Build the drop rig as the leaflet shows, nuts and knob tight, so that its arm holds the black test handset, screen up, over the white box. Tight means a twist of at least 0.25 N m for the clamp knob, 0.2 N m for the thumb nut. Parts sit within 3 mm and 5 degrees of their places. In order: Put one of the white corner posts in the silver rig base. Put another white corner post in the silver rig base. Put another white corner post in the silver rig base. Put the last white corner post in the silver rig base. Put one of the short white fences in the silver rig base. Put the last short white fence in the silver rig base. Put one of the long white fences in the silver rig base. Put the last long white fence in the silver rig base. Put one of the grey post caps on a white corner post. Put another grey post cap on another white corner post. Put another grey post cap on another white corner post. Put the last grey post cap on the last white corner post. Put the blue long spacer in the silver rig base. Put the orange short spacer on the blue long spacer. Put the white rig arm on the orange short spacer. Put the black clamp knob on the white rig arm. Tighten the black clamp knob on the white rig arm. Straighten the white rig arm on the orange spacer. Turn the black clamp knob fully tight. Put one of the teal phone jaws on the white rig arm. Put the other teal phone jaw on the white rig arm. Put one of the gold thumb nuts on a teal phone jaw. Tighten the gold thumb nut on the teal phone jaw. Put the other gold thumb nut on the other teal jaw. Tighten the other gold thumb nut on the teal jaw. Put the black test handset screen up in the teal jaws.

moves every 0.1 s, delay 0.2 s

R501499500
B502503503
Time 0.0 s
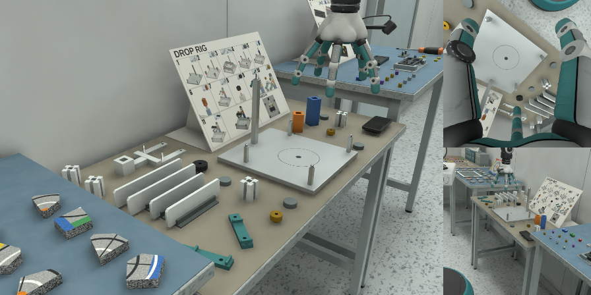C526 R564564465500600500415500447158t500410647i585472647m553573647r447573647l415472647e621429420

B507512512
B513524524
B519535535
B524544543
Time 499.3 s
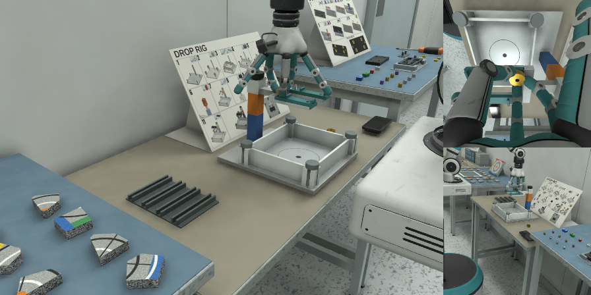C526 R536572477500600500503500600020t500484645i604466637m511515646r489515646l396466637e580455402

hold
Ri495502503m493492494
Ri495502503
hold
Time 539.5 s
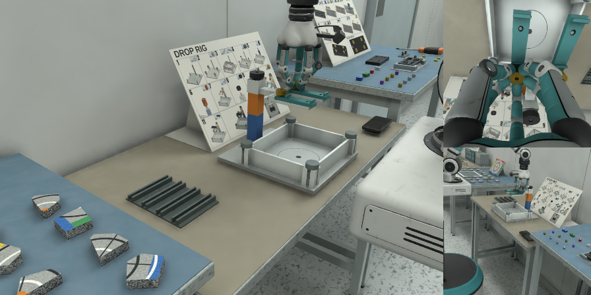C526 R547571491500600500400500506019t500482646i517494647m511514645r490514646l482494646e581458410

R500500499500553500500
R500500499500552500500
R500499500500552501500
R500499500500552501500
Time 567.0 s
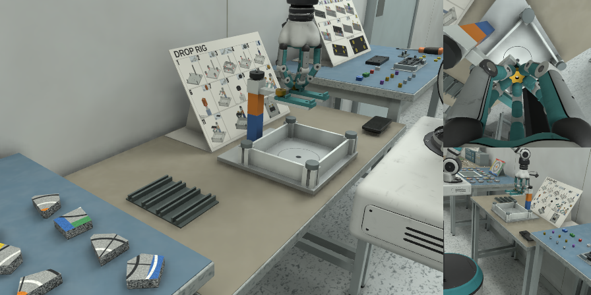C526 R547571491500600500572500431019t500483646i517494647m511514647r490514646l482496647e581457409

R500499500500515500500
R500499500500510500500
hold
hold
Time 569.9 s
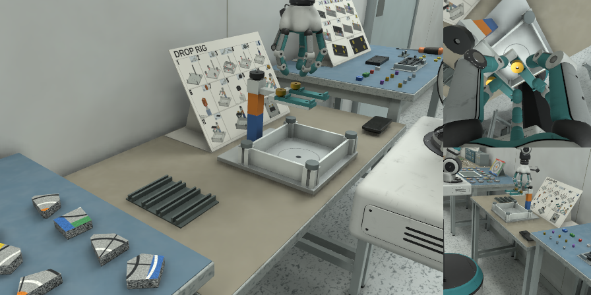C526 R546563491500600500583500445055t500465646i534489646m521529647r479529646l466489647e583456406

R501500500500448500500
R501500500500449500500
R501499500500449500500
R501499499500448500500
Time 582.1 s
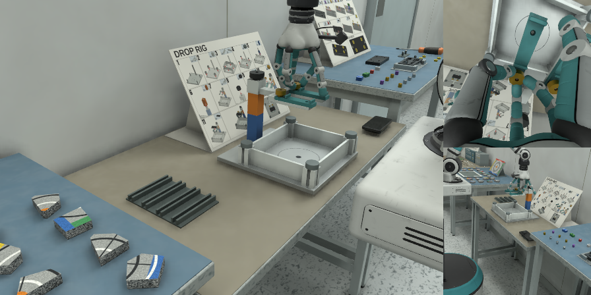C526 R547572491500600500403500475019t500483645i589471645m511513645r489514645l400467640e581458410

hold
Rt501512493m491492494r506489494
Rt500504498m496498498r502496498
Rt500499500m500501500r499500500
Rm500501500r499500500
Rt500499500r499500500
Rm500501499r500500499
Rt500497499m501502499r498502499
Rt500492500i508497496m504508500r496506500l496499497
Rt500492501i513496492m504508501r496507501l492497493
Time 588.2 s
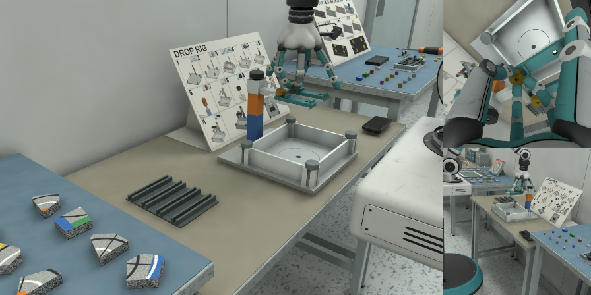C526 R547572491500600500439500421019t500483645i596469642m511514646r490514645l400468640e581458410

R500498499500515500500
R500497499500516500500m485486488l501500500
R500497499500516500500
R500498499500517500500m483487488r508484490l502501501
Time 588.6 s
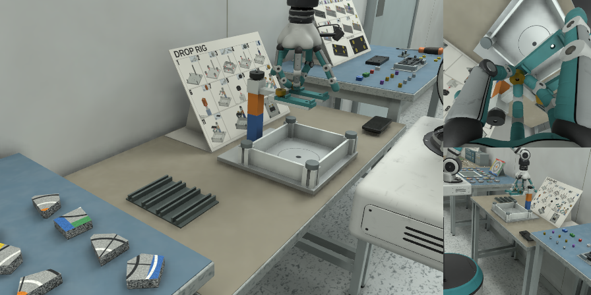C526 R547572491500600500426500433019t500483645i596469642m513513646r492515645l400468640e581458410

R501498499500516500500l504502503
R501498499500513500500r507484490l505502503
R501498499500510500500
Rt501520488m482487487r506483490l501500500
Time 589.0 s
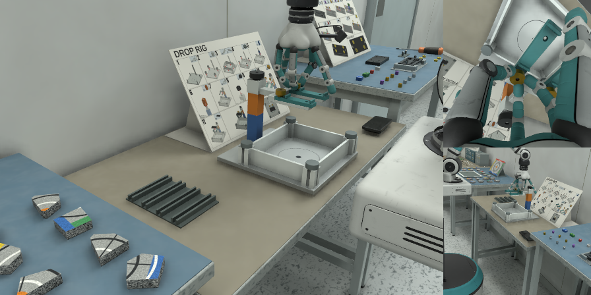C526 R547572491500600500411500454019t500483645i596469642m513513646r492515645l404469642e581458410

R501498499500502500500t501520488l501500500
Rt501520488m481487487l502500501
hold
Rt501520487r505483490l503501501
R501498499500504500500
R501498498500507500500
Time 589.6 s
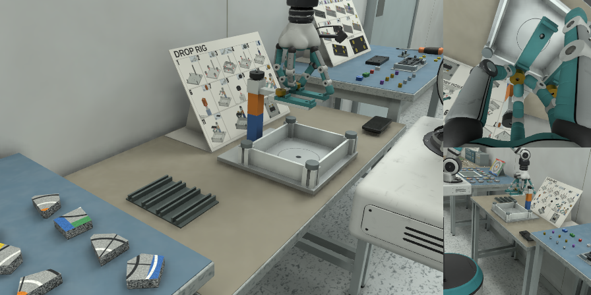C526 R547572491500600500410500457019t500483646i596469642m513514646r492515645l408470644e581458410

R500498499500508500500t501520487r505482490l501501500
R500498499500507500500t501520487
R500498499500505500500t501520487
Rt501521487m481487487r504482490
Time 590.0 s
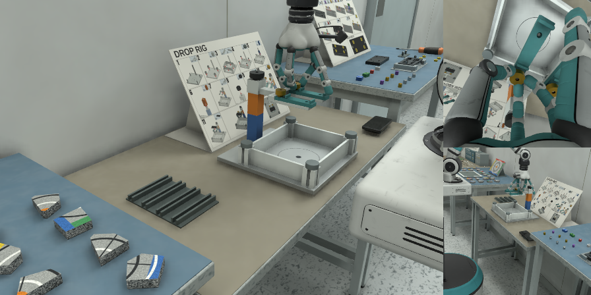C526 R547572491500600500407500464019t500482646i596469642m512514646r492515645l410471645e581458410

Rt502521487
Rt502521487m486485488r503482490
Rt501516491m490488492r502486493
Rt500506497m497496497r501495498
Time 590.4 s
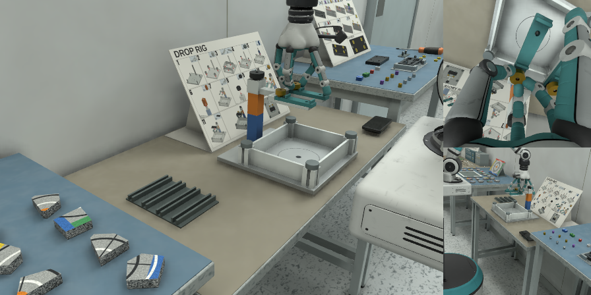C526 R546572491500600500405500467019t500482646i596469642m509515646r492515645l411471645e581458410

Rt500499500m501500500r500501500
Rm500501500
Rm500501500r499501500
Rt500500499
Rt500498499i501500499m502503499r498502499l498499499
Rt500493499i506498496m505505500r495505500l491497496
Rt500490500i510497493m506506501r493506501l485495491
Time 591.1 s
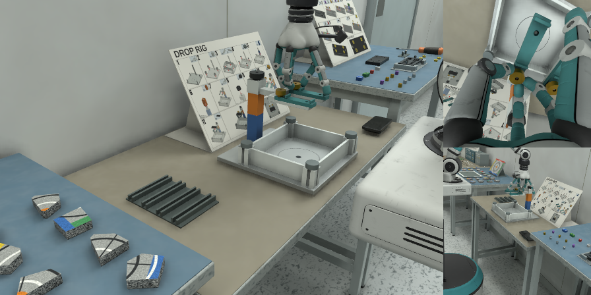C526 R546572491500600500405500468024t500479646i596469642m510517646r491517646l411471645e581458410

Rt500493501i511497492m506505501
Rt500498501i508497493r496503501l488496491
Ri507497494l491497494
Ri506498495r498501500l494498495
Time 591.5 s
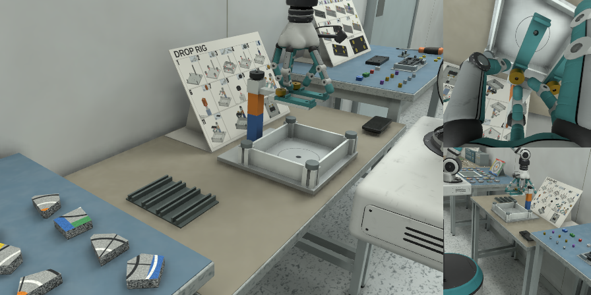C526 R546572491500600500405500468040t500470646i606466636m516523647r485522646l398467637e581458410

Rl495498496
hold
R501497499
R502493499l499500499
R502488499500502500500
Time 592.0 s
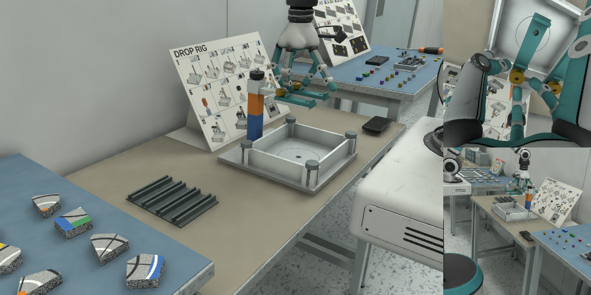C526 R546572491500600500405500468042t500471647i612464630m517524647r483524646l388464630e581458410

R503483500500505500500i501500499
R505481500500510500500
R507481500500513501500
R507485501500511501500
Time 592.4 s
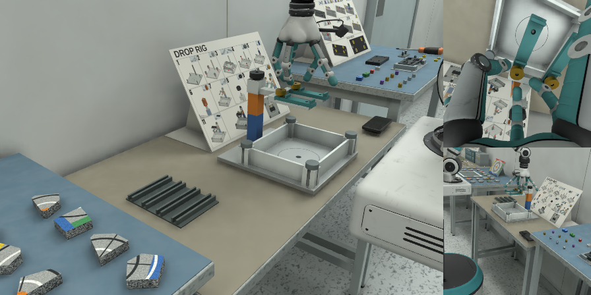C526 R547567491500600500404500471042t500471647i612464630m517524647r483524646l387464629e582457408

R505489502500508500500i502499498
R503495501
hold
R501500500500500500500
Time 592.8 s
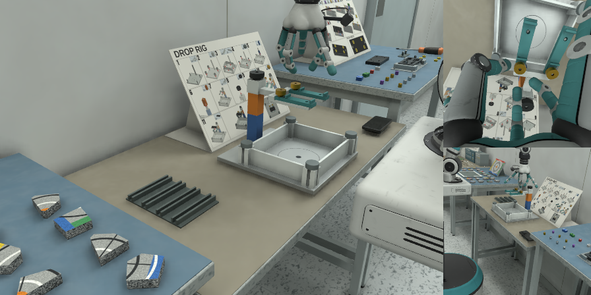C526 R549561491500600500401500487042t500471647i611464631m517524647r483524646l387464629e584456405

hold
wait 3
R501500499
hold
hold
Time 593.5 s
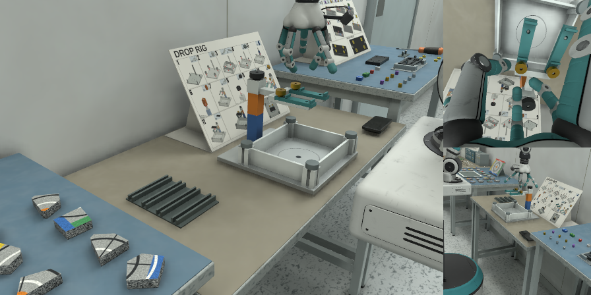C526 R549561492500600500401500488042t500471647i613463629m517524647r483524646l387464629e584456406

hold
R503500501500503500500
R505500502500506500500
R509500503500510500500
R513500505500515500500
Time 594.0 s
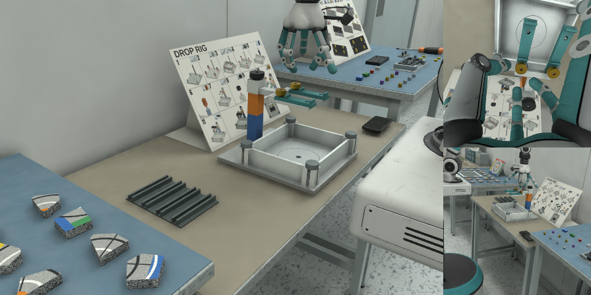C526 R550561492500600500401500490042t500471647i613463629m517524647r483524646l387464629e584456406

R515500506500518500500
R515499506500518500500
R515499507500519500500
R515499507501519500500
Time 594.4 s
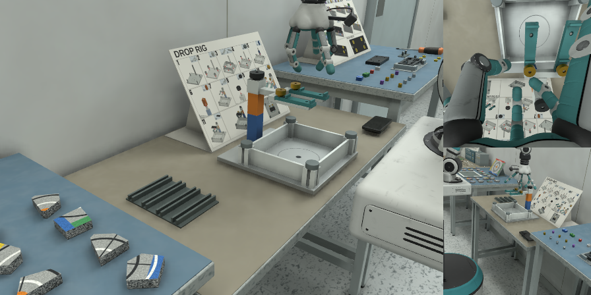C526 R554562494500600500401500510042t500471647i613463629m517524647r483524646l387464629e585456407

R515500507501519500500
R515500506500518500500
R514500506500518500500
R514500507500519500500
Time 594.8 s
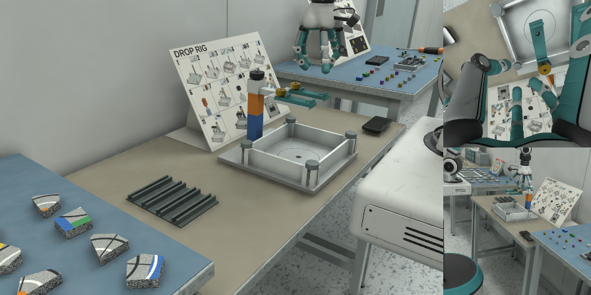C526 R561562497500600501408500538042t500471647i613463629m517524647r483524646l387464629e586456408

R514500507500519500500
R515501507500519500500
R515501507500519500500
R515500507500518500500
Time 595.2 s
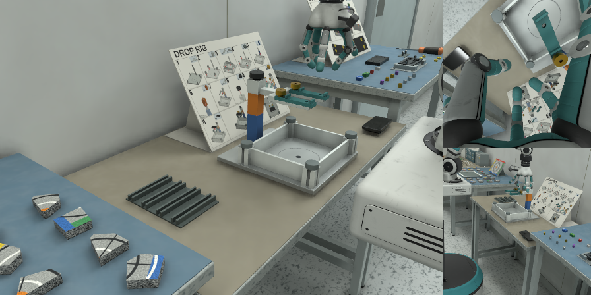C526 R567562501500600500424500565042t500471647i613463629m517524647r483524646l387464629e588457411

R515499507500518500500
R515499507500519500500
R515499507500519500500
R515500507500518500500
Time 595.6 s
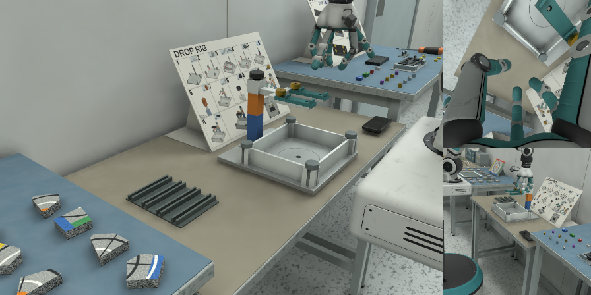C526 R574562504500600500446500584042t500471647i613463629m517524647r483524646l387464629e589458413

R516501506501518500500
R515504506501519500500
R515507507500519500500
R515510508500519500500
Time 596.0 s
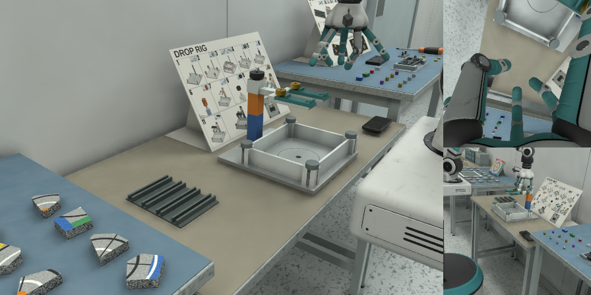C526 R579563507499600500468500595042t500471647i613463629m517524647r483524646l387464629e590459415

R515511508500519499500
R515510507500518499500
R515509507500518500500
R515508506500519500500
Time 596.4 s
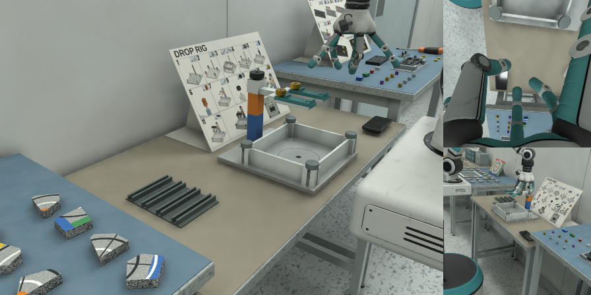C526 R586567511500600500497500600042t500471647i613463629m517524647r483524646l387464629e592461419

R515508506500519500500
R514509507501518500500
R515510507501518500500
R515509507500519500500
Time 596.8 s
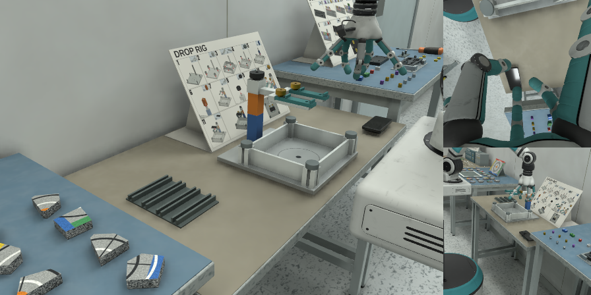C526 R592571514500600500525500597042t500471647i613463629m517524647r483524646l387464629e594463423

R516509508500519500500
R516510508500519500500
R516510508500519500500
R515509507501518500500
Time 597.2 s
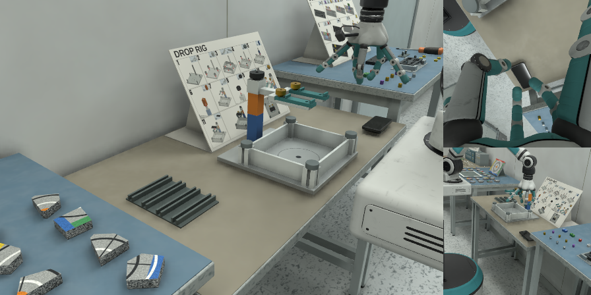C526 R599576518500600500551500586042t500471647i613463629m517524647r483524646l387464629e596466428

R515510506501518500500
R514509506501519500500
R515509506500519500500
R515509506500518500500
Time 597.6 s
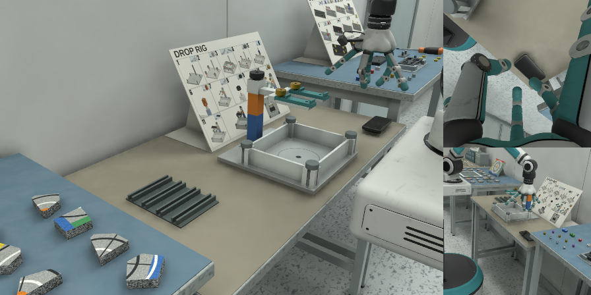C526 R606581522499600500576500566042t500471647i613463629m517524647r483524646l387464629e599470433

R515509507500518500500
R515509507500519499500
R514510506500519499500
R512511505501518500500
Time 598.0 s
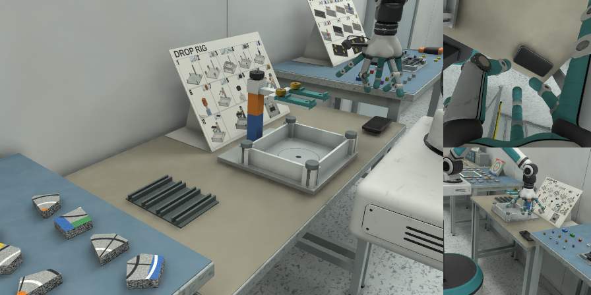C526 R612585525499600500589501545042t500471647i613463629m517524647r483524646l387464629e602473436

R510511504501518500500
R509512503500519500500
R507513502500519500500
R506512502501519500500
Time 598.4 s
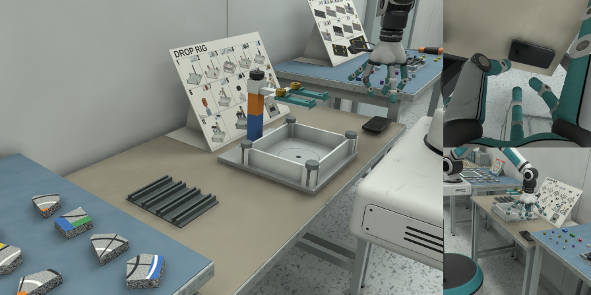C526 R617590528500600500598500518042t500471647i613463629m517524647r483524646l387464629e604477440

R506512502501518500500
R507513502500518500500
R507513502500519500500
R506512503500519500500
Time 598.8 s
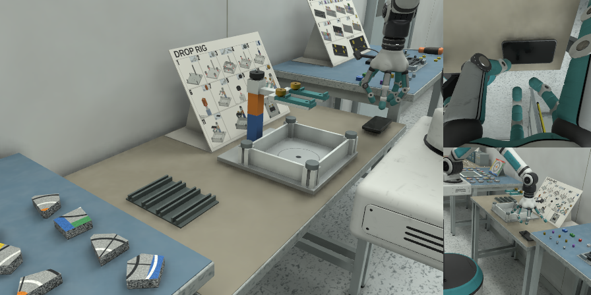C526 R621597529500600500599500486042t500471647i613463629m517524647r483524646l387464629e606481444

R506511503500518500500
R506512502500518500500
R506511502501518500500
R505511501501516500500
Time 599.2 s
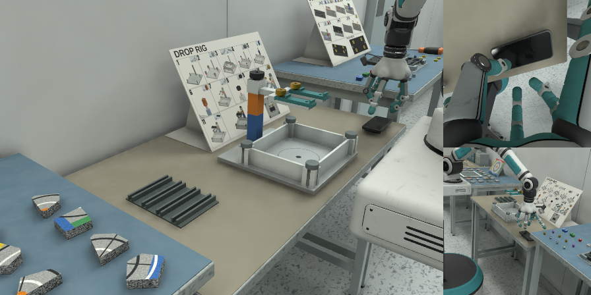C526 R623602531499600500592500462042t500471647i613463629m517524647r483524646l387464629e608484446

R504508501500512499500
R503505502500508499500i502501499
R502502501500504500500i502502498
R501499500
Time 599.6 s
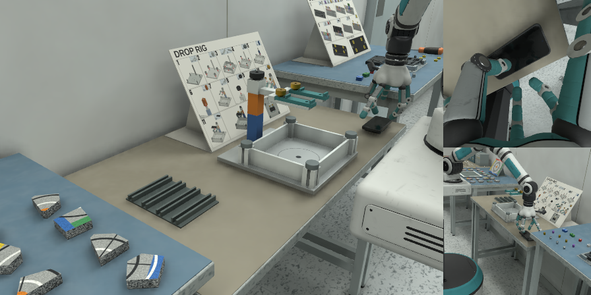C526 R625607532500600500581500441042t500471647i609462632m517524647r483524646l387464629e609488449

Ri505501496
Ri506499495
Rt500494499i502499498m499498500r502498500l498499497
Rt500490502i502499497l506502506
Rt500489502
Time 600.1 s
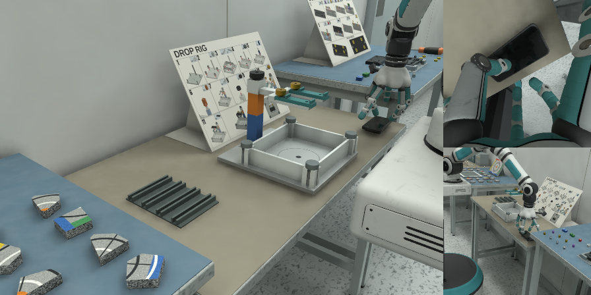C526 R625608532500600499579500439042t500471647i610465632m517524647r483524646l387464629e609489449

Rt500488502i496501503
Rt500490501i493502505l507502506
Rt500491500l504501503
Rt500491500i495502503
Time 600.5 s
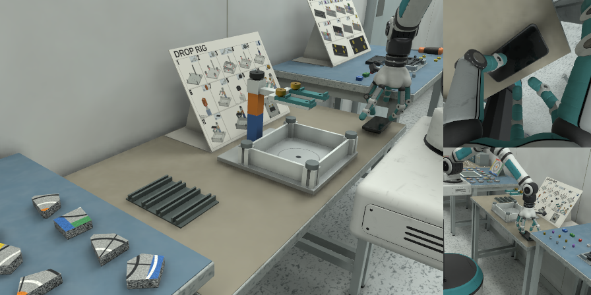C526 R625608532500600500579500439047t500460648i608465632m516522647r485522646l392465634e609489449

Rt500491499
Rt500491499l498499498
Rt500491499l497499498
Rt500491499l497499498
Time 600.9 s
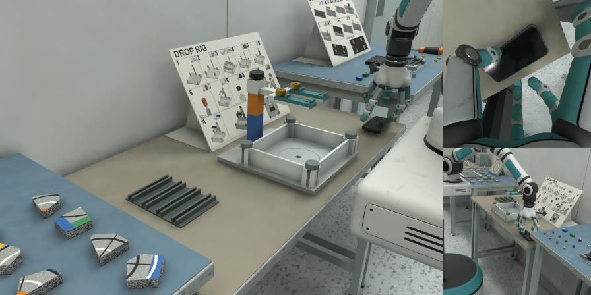C526 R625608532500600500579500439055t500448648i601467637m516522647r485522646l398467639e609488449

Rt500492499
hold
hold
hold
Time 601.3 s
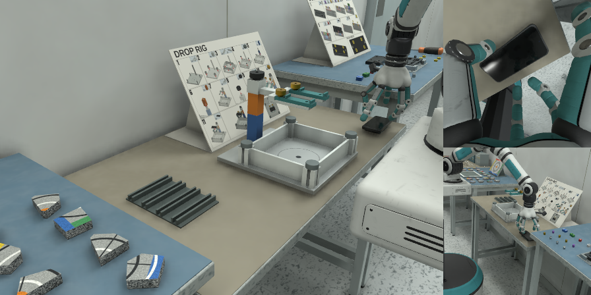C526 R625608532500600500579500439062t500437647i601467637m516522647r485522646l397466638e609488449

hold
R499498499
hold
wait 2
R501500499
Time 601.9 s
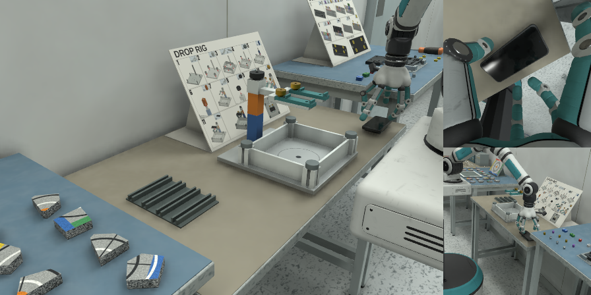C526 R625608532500600500579500439063t500434647i601467637m516522647r485522646l396466637e609488449

R501502499
R501504499
R502505499501501500500
R502506499
R502506499
